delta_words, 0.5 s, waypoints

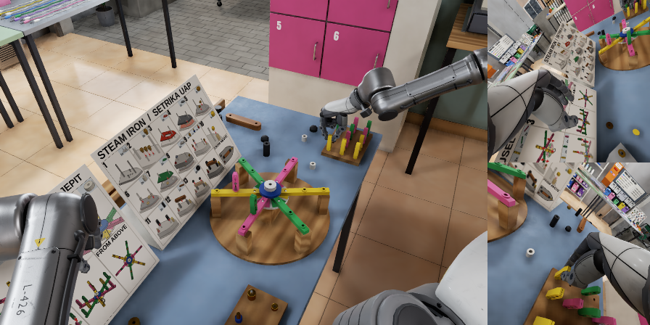R 260 736 968, 1 100 0, -88 1 48, 0, tips 17 39 134, 18 61 135, 7 47 73, -11 43 65. L -288 560 405, 0 100 0, 7 0 -100, 32, tips 15 -27 134, 25 -75 135, 7 -75 135, -11 -44 71. Base. Camera 804, -1 66 76, 100 2 0

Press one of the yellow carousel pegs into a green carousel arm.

R up 6t503527489i504474488m500501495r500502496 L right 0 tipaway 0 close 1t500501500i500501500m500500500r500500500 B500500500
